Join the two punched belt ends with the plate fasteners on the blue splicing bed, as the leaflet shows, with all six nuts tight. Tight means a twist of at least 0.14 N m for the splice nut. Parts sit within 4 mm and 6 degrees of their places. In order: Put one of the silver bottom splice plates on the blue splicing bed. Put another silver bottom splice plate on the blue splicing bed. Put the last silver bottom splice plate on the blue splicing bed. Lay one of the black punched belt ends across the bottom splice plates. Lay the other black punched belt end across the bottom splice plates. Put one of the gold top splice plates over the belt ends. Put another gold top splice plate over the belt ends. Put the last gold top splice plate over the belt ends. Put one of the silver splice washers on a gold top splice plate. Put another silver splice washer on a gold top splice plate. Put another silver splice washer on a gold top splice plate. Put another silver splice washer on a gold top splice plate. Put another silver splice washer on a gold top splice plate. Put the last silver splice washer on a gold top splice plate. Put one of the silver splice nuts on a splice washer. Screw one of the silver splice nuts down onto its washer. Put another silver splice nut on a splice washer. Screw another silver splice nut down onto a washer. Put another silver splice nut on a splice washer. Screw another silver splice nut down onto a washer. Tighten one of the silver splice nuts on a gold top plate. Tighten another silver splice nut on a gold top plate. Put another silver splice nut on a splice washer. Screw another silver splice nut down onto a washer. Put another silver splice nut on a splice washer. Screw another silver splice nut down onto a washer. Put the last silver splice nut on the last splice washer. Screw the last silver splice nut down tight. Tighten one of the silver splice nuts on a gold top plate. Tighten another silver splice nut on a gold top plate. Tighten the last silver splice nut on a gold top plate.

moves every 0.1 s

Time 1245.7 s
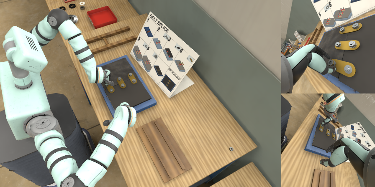C556 R482722366500600500497500600017t513519605i513560605m505536562e449679280 L455743431500600499483500402018t513482604i513439605m505464562e410649446

hold
L498499499
hold
L498500500
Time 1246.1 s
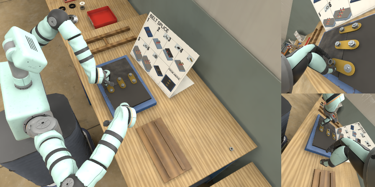C556 R482722366500600500497500600017t513519605i513560605m505536562e449679280 L455744431500600500482500402018t513482604i513439605m505464562e410650445

hold
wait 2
Lt500496500i500504500
L499498501
Li500504500
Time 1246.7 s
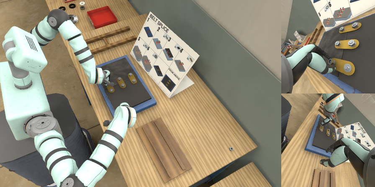C556 R482722366500600500497500600017t513519605i513560605m505536562e449679280 L455744431500600500482500402014t513480604i513442605m505464562e410650445

Lt500497500i500504500
Lt500497500i500504500
Li500504500
Lt499497500i500505500
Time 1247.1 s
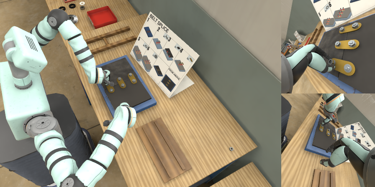C556 R482722366500600500497500600017t513519605i513560605m505536562e449679280 L455744431500600500482500402009t513476604i513446605m505464562e410650445

Lt499497500i499500500
Lt500497500i500499500
Lt500496500
Lt500498500
Lt500498499i500506499
Lt500494498i501510497m500500498
Lt501491497i502512496m500500497
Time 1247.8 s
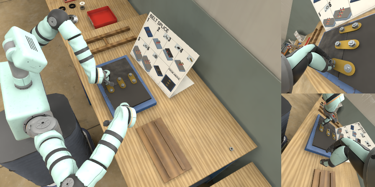C556 R482722366500600500497500600017t513519605i513560605m505536562e449679280 L455744431500600500482500402005t513473604i513448605m505464561e410650445

L499499500500507500500
L499499500500519500500t501490497m500500497
L499498501500532499500i501510497
L499498501500544499500m500500497
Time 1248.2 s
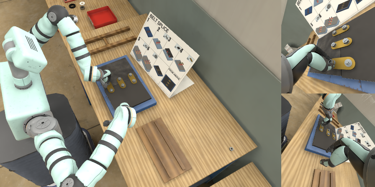C556 R482722366500600501497499600017t513519605i513560605m505536562e449679280 L455744431500600500448500415004t513473604i513448605m506464558e409649451

L499499501500550500500
L498499500500551500500
L498499500500551500500m500500497
L498499500500551500500
